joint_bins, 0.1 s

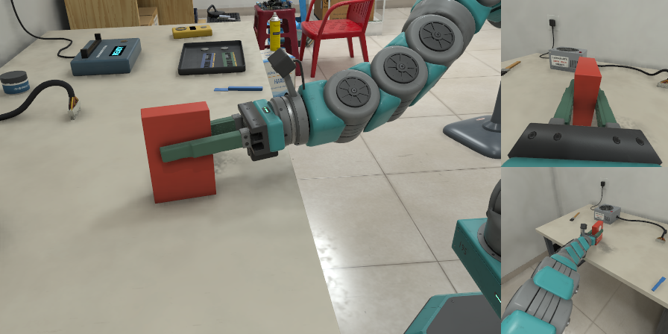R joints -30 2 15 30 26 -14 130, 714 197 853, 98 17 -9, 17 -99 0, 29. Torso joints 214. Camera 636 732 1118, -4 -87 -49, -100 6 -4

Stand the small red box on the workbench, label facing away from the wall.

128 128 127 128 130 129 127 87 128
